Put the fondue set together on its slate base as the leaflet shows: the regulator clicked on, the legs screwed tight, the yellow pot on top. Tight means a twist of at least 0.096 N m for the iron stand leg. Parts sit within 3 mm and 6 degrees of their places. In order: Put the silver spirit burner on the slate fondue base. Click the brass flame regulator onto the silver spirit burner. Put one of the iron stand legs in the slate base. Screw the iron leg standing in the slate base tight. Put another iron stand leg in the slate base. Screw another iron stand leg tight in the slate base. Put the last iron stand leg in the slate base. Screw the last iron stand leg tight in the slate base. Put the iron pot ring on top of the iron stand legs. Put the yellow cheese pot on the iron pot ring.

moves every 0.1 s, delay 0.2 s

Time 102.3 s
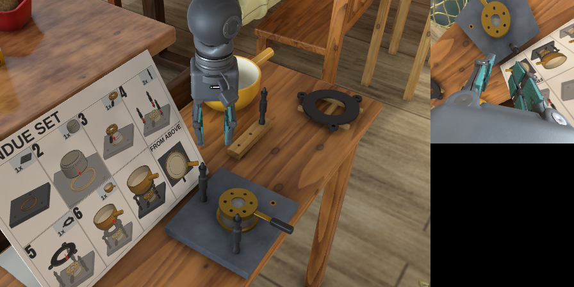C541 R496647429499600500400499492040e589572501

R520495538500482499500e523510535
R521497538500482499500e524509533
R520497538501481500500e525509532
R521498538501481500500
R521500539500482499500
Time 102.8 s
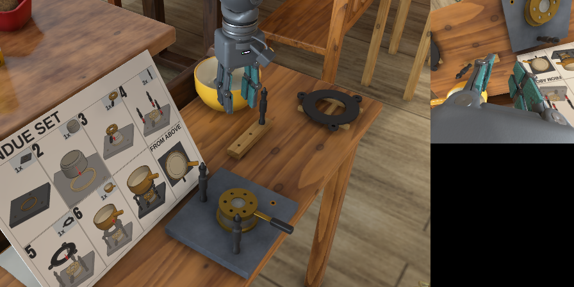C541 R509644452499600500411499454040e606577524

R521502539500482499500
R521504539500482499500
R519506535500483500500
R516509529501485500500e520516521
R510512520501490499500
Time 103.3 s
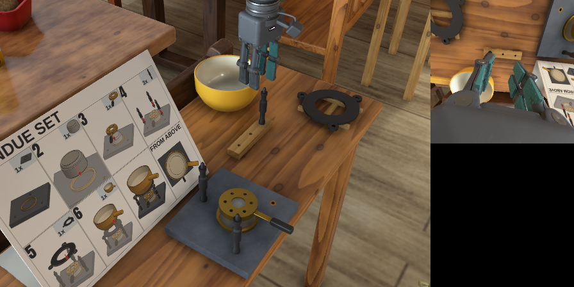C541 R521645474499600499432499426040e621584540

R505515510500495499500
R502512504
R502508501
hold
hold
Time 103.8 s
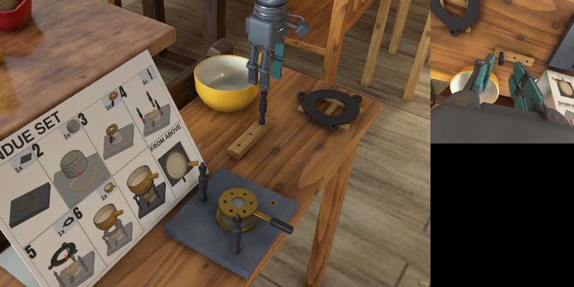C541 R524652480500600500440500420040e625589545

hold
R500505500500496500500
R500511500500492500500
R500522500500493500500
R500531500
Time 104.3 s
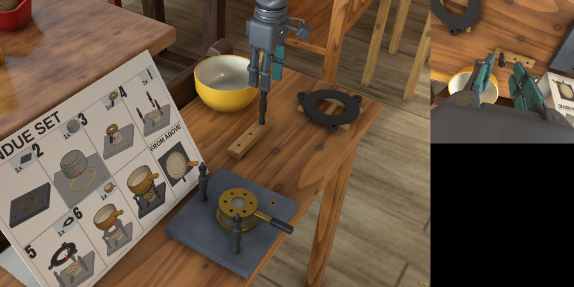C541 R524653480500600500444500417040e625590545

R500533500
R500530499
R500522499e496511503
R500515499e497510503
R500508500
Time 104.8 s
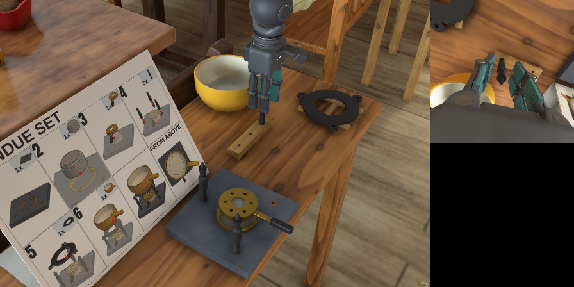C541 R524669480500600500447500415040e623596547

hold
hold
R500499500500499500460
hold
hold
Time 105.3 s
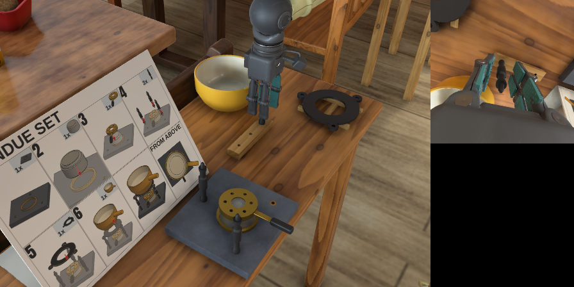C541 R524672480500600500448500415033e622599548

R500500499
hold
hold
R500492499
R500483499
R500475500
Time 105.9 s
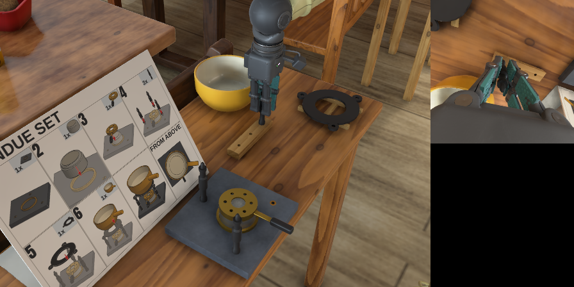C541 R524672480500600500448500415014e622599548

R500472500
R500476500
R500483499
R500492499
hold
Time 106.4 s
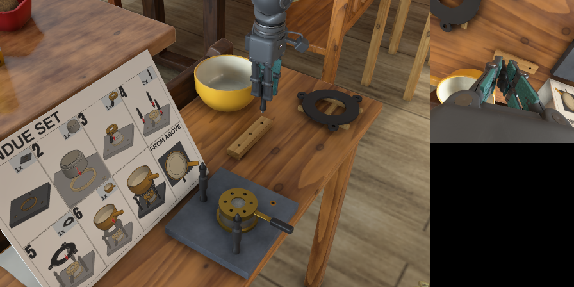C541 R524660480500600500448500415014e624593546

hold
hold
hold
R500499494500496500500
R500499487500492500500
R501499479501487500500
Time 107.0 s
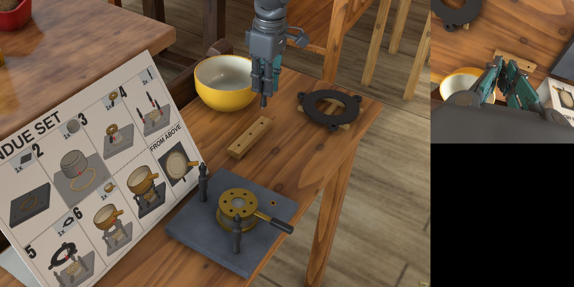C541 R524658479500600500448500414014e624592546

R501500474500483500500e486504494
R501500472500482500500e485505494
R500500472500482500500
R500499471500482500500
R500500471499482500500
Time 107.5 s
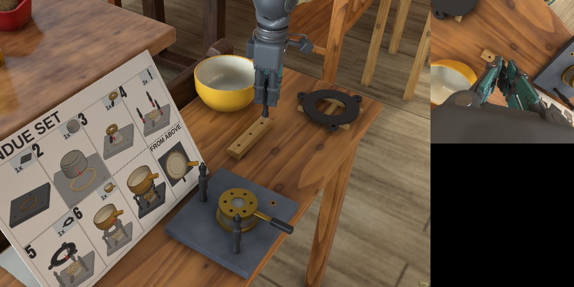C541 R525658468500600500471500404014e618593543

R500500472499481500500
R501500472500481500500
R501500471500482500500
R500500471500482500500
R500500472500482500500e482506489
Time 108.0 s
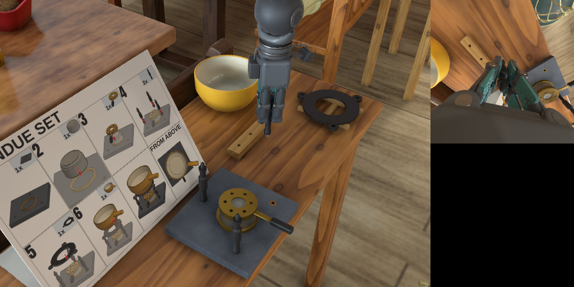C541 R525658453500600500507500400014e609593537

R500501472499482500500
R500501472499482500500
R501501472500482500500
R502502471500482500500
R501502472500481500500
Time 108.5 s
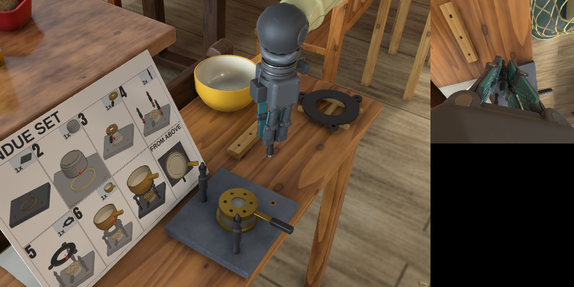C541 R524659437500600500541500409014e599595531

R500504472500481500500
R500506473500482500500
R501507475499484500500
R501508478499486500500
R500511485500490500500
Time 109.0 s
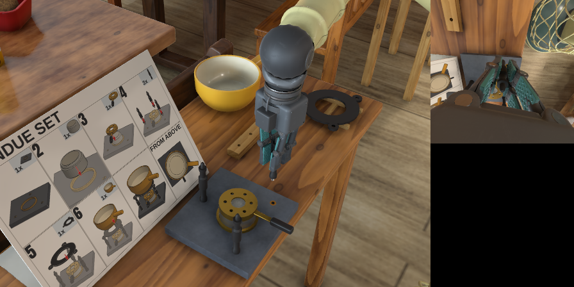C541 R525661420500600500573500431014e588598521

R500513491500494500500
R500511496e495510500
R500507499
hold
hold
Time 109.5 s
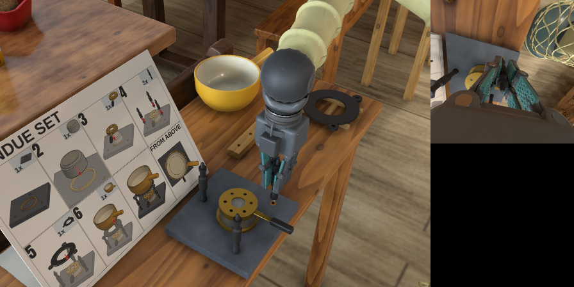C541 R525667415500600500581500441014e583602519

hold
hold
R500502501
R501505502
R501506502
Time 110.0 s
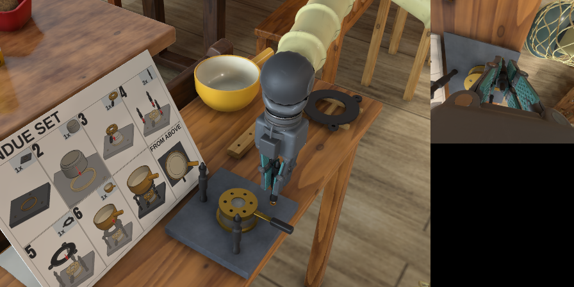C541 R524668415500600500581500441014e583603519

R500506501
R500506500
R501505499
hold
hold
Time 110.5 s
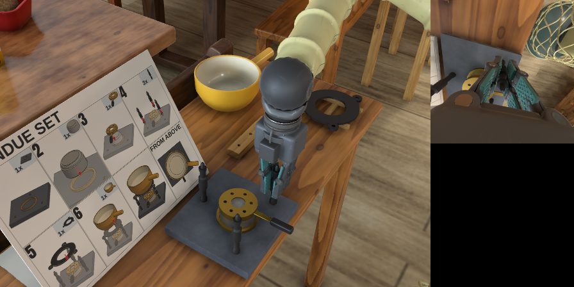C541 R525671415500600500581500441014e583604519

R501502499500522500500
R501502499500543500500
R501502499500550500500e504482494
R501502499500551500500
R501502499500551500500
R500502499500551500500e505479491
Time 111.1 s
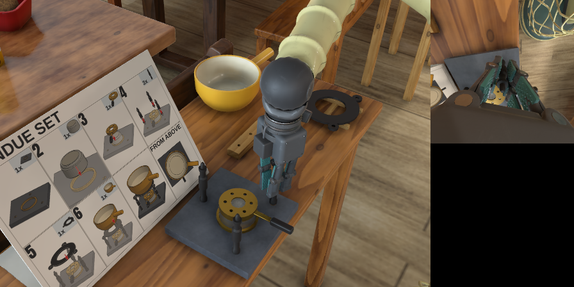C541 R525671415500600500533500405013e586596517

R500502499500552500500
R501502499500552500500
R500502499501551499500e505477488
R500502499501551499500
R500502499500551500500
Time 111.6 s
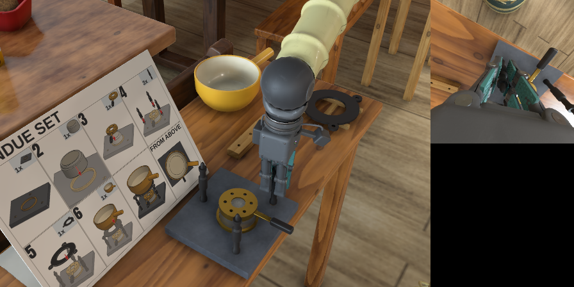C541 R525671415499600499448499415013e589585513

R500502499500551500500
R500502499500552500500e507475482
R500503499501548500514
R500503499501529500512
R500502499500510500500
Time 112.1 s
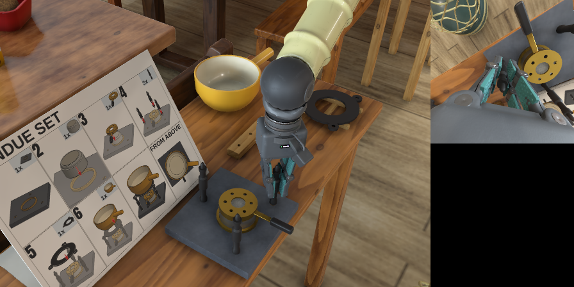C541 R524671415500600500400500496014e592572505

hold
R501499501500496500500
R500500500500477500500
R500500499500456500500
R500501500500447500500
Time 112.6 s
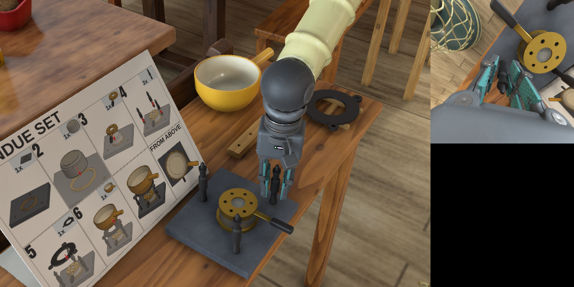C541 R525671415500600500401500514026e593570504

R500500500500446500500e490530517
R500500499500447500500
R500501500500448500500
R500501500500448500500
R500500500500448500500e492526510
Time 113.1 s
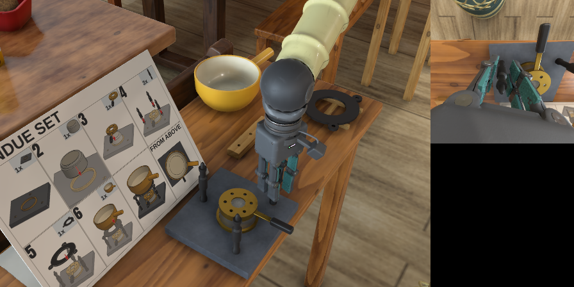C541 R525671415500600500427500432026e589583512

R500500500500448500500
R500501500500449500500
R500500499500449500500
R500500499500448500500e494522506
R500501500500448500500
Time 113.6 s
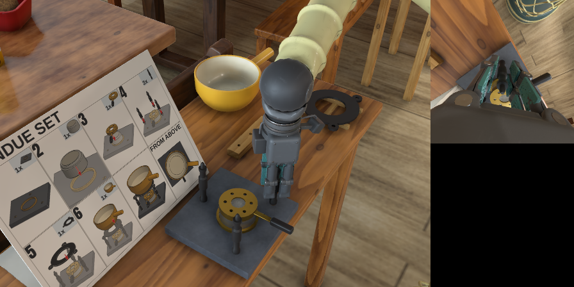C541 R525672415500600500517500401026e585596517

R500500500500448500500
R500499500500448500500e495520504
R500500500500449500500
R500501500500449500500
R501501499500448500500
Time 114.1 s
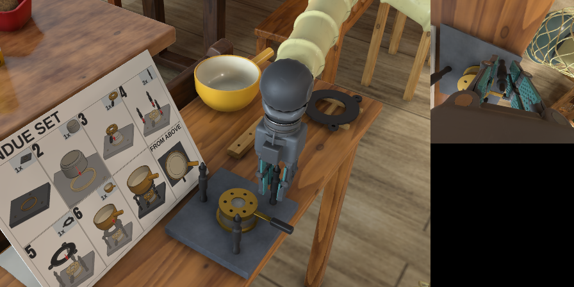C541 R525671415500600500592500461026e583607520

R500500499500448500500e496517502
R500500500500448500500
R500500500500448500500e496517501
R500500500500449500500
R500500499500449500500
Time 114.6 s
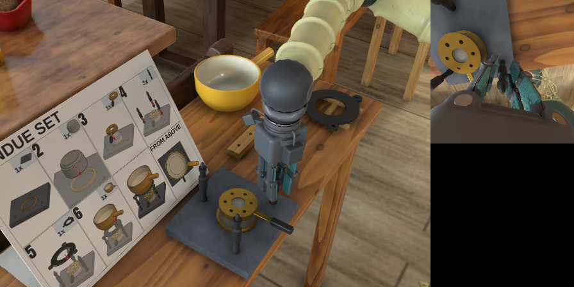C541 R524672415500600500577500564026e580618522

R500500499500449500500e497514501
R500500499500450500500
R500500500500451501500
R501500500500451501500e498512500
R501500500501450500500
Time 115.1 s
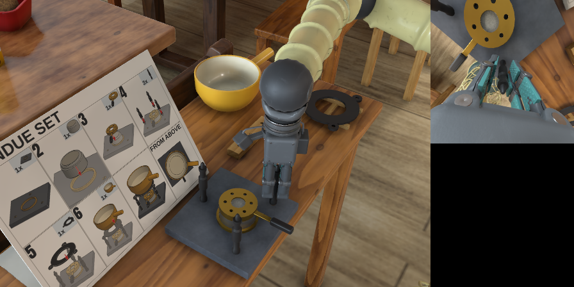C541 R524671415500600500490500600026e579625522

R500500500501450500500
R499500499500462500500e498510500
R500500500500482500500
hold
hold
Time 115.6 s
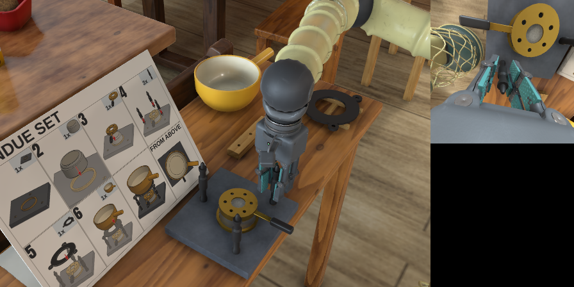C541 R524671415500600500423500563026e578630522

R500500499500501500474
hold
hold
hold
hold
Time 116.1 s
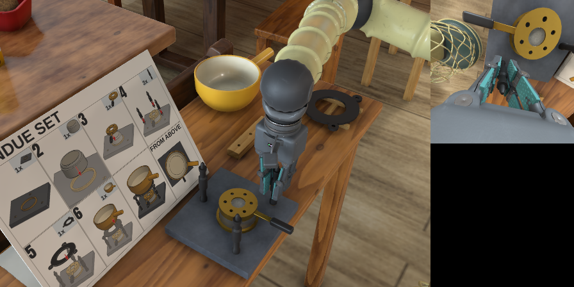C541 R524672415500600500421500561014e578630522

hold
R500500500500521500500
R500500500500542500500
R500500499500549500500e501491499
R500500499500549500500
R500500499500549500500
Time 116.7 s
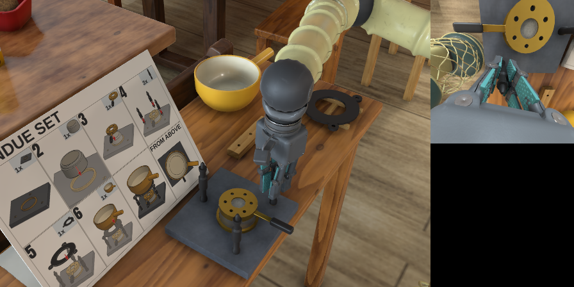C541 R524672415500600500443500582014e578627522

R500500499500549500500e502490500
R500500499500550500500
R500500499500551500500
R500500499500552500500
R500500499500552500500e503488500
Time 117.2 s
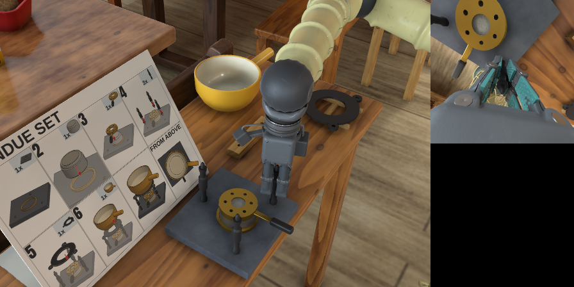C541 R524672415500600500534500594013e579622522

R500500499500552500500
R500500499500552500500
R500500499500551500500
R500500499500551500500e503487498
R500500499500552500500
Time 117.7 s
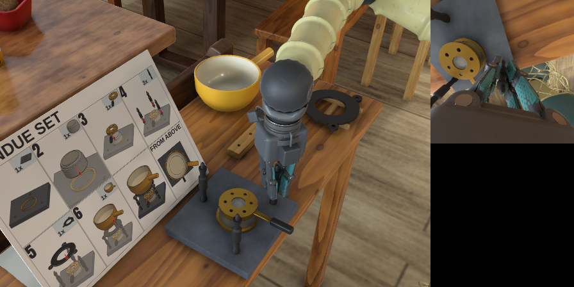C541 R524672415500600500599500513013e582611521

R500500499500552500500
R501500499500552500500
R500500499500552500500e504482496
R500500499500552500500
R500500499500552500500
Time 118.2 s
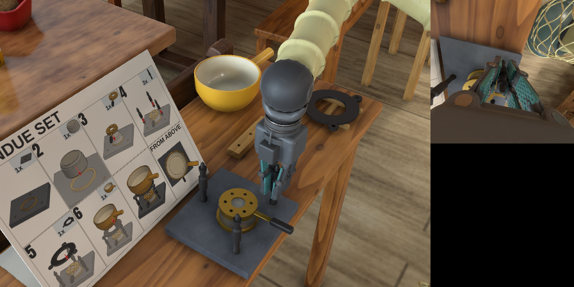C541 R525672415500600500572500431013e584603519

R500500499500552500500
R500500499500551500500e505480492
R500500499500551500500
R500500499500552500500
R500500499500552500500
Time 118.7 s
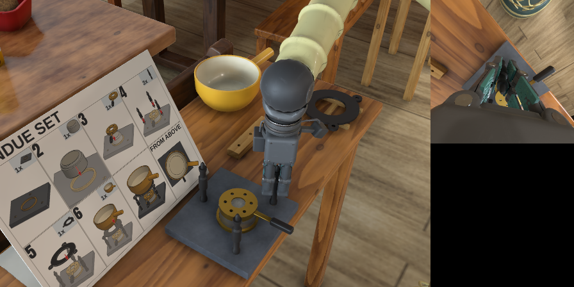C541 R525672415500600500481500402013e586592516

R500500499500552500500e506476487
R500501499500553499500
R500501499500554499500
R500501499501555500500
R500501499501542500514e506479484
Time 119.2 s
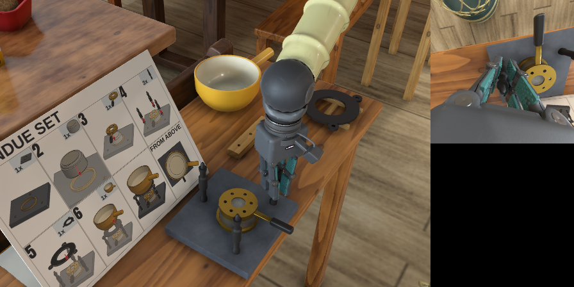C541 R525672415500600500407500463013e590578509

R500501499500520500512
R500500500
hold
R500499500501487500500
R500500500501465500500
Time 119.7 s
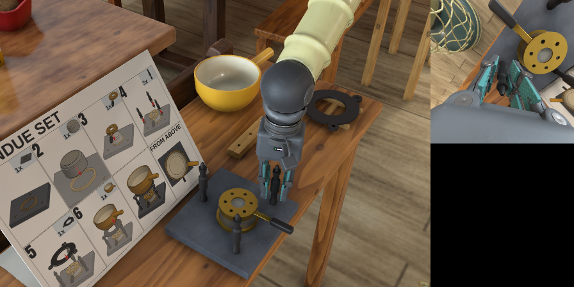C541 R524672415500600500403500522026e593570504

R500500500500451500500
R500500500500447500500
R500500500500446500500e490531516
R500500499500446499500
R500501500500447500500
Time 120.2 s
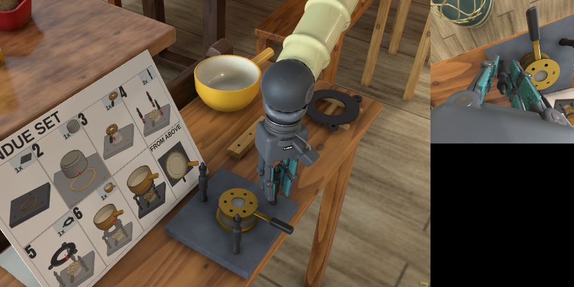C541 R525672415500600500409500458026e590579510

R500501500500448500500
R500500500500448500500
R500500500500448500500e493524508
R500500500500449500500
R500501499500449500500
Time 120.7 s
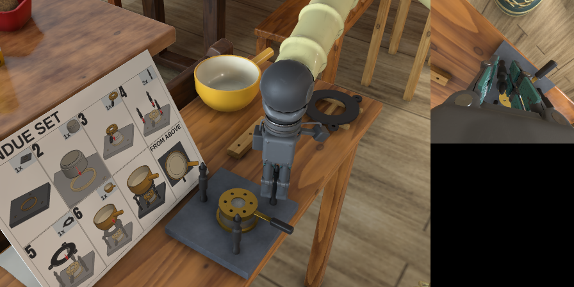C541 R525672415500600500488500401026e586593516

R500501499500449500500e495521505
R500500500500449500500
R500500500500448500500
R500500500500448500500e495520504
R500500500500449500500
